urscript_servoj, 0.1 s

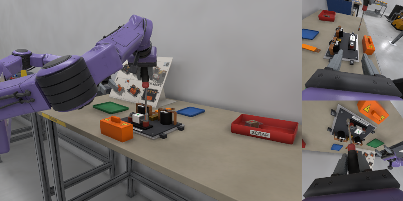R joints 109 51 92 93 -45 -77 8, 588 -131 245, 36 56 -75, -84 54 0, 33. L joints 119 65 56 101 149 52 -90, 550 170 143, 23 -87 -44, -97 -26 0, 58. Torso joints 675. Base. Camera 189 -936 381, 45 86 -25, 88 -47 -2
servoj([1.9033, 0.8823, 1.6140, 1.6214, -0.7932, -1.3500, 0.1455]) # right
rq_move(166) # right
servoj([2.0716, 1.1364, 0.9782, 1.7626, 2.5971, 0.9056, -1.5714]) # left
rq_move(98) # left
set_torso([0.675])
set_base([0.000, 0.000, 0.0000])

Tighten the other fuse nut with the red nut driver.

servoj([1.9021, 0.8663, 1.6150, 1.6057, -0.7881, -1.3523, 0.1380]) # right
rq_move(193) # right
